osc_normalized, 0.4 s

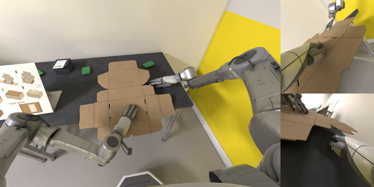R 693 -265 828, 8 25 -96, 32 91 26, 39, tips 30 105 101, 29 155 104, 5 165 110, -19 153 110. L 456 8 809, 42 -8 -90, -78 48 -41, 40, tips 31 -105 101, 29 -155 104, 5 -167 109, -19 -158 103. Base. Camera 133 -14 1449, 66 -10 -75, -15 -99 0

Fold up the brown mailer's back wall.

[0.027, 0.309, 0.039, 0.000, 0.000, 0.000, 0.26, 0.000, 0.000, 0.000, 0.000, 0.000, 0.000, 0.000, 0.000, 0.000, 0.000, 0.000, 0.000, 0.000, 0.000, 0.000, 0.000, 0.000, 0.000, 0.07, 0.000, 0.000, 0.000, 0.000, 0.000, 0.000, -0.001, 0.008, 0.007, 0.000, 0.002, 0.008, 0.000, 0.000, 0.000]
